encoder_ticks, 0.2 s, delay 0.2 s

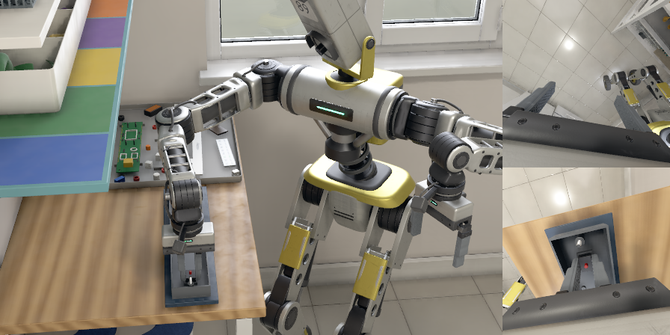R joints 82 19 -86 67 83 -88 7, 545 -100 36, 0 0 -100, 65 -76 0, 22. L joints 111 80 -91 111 -79 108 -172, 358 380 199, 0 0 -100, -42 -91 0, 110. Torso joints 357. Base. Camera 1546 753 1075, -71 -49 -51, -56 83 -1
2985,2264,1071,2808,2989,1044,2131,22,3315,2955,1016,3309,1152,3272,88,110,357,0,0,2048

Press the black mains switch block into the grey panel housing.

2983,2265,1072,2807,2993,1045,2129,37,3315,2955,1016,3309,1152,3272,88,110,357,0,0,2048
